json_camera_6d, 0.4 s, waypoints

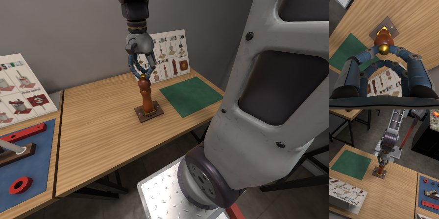R -86 -154 465, 0 66 75, -98 -14 12, 19, tips 19 -17 147, 18 18 146, -18 6 143, -18 -5 143. Camera 483, 0 -65 -76
{"arm": {"position": [-0.086, -0.154, 0.465], "rotation": [-0.185, 0.741, -0.646, -0.983, -0.140, 0.120], "gripper": 0.019, "thumb": [0.019, -0.017, 0.147], "index": [0.018, 0.018, 0.146], "middle": [-0.018, 0.006, 0.143], "ring": [-0.018, -0.005, 0.143]}}

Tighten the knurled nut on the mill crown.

{"arm": {"position": [-0.081, -0.152, 0.465], "rotation": [-0.485, 0.661, -0.572, -0.874, -0.367, 0.317], "gripper": 0.004, "thumb": [0.019, -0.002, 0.141], "index": [0.018, -0.003, 0.138], "middle": [-0.018, -0.001, 0.139], "ring": [-0.018, 0.002, 0.138]}}
